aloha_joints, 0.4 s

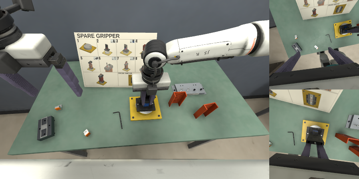R joints 96 22 -108 106 -88 74 -101, 396 -56 904, -1 0 -100, 7 -100 0, 23. L joints 116 61 -94 127 -69 97 -113, 333 238 1079, 0 0 -100, 0 -100 0, 128. Torso joints 396. Base. Head 0 54. Camera 143 0 1355, 58 0 -81, 0 -100 0
[2.017, 1.071, -1.634, 2.223, -1.201, 1.700, -1.972, 1.00, 1.679, 0.383, -1.878, 1.853, -1.541, 1.288, -1.763, 0.18, 0.396, 0.000, 0.000, 0.000, 0.001, 0.949]

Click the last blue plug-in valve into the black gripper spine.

[2.017, 1.070, -1.634, 2.222, -1.201, 1.700, -1.973, 1.00, 1.661, 0.378, -1.892, 1.845, -1.561, 1.276, -1.762, 0.00, 0.396, 0.000, 0.000, 0.000, 0.002, 0.947]
